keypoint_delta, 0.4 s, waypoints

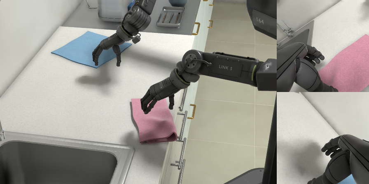R -134 825 1478, -13 99 -4, -99 -13 -7, 66, tips 12 0 105, 18 79 105, 4 79 105, -10 79 102, -23 79 90. L 41 811 1171, -7 99 12, 99 6 9, 66, tips 12 0 105, 18 -79 105, 3 -79 105, -10 -79 102, -24 -80 90. Camera 886, -1 54 84, 100 2 0

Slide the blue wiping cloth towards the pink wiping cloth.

R421511568500502508492497502t500501500i500500500m500500500r500500500l500501500 L485491516505499502505503495t500500500i500500500m500500500r500500500l500500500
